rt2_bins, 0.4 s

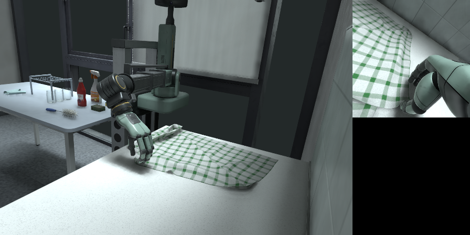R 453 -804 942, 3 0 -100, 99 -15 3, 44, tips 15 17 125, 21 75 125, 4 76 125, -13 77 122. Camera 869 -1353 1292, -45 84 -30, 87 49 7

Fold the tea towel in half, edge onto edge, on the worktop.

0 128 128 121 128 128 128 138 128 126 128 128 131 128 128 129 128 128 128 128
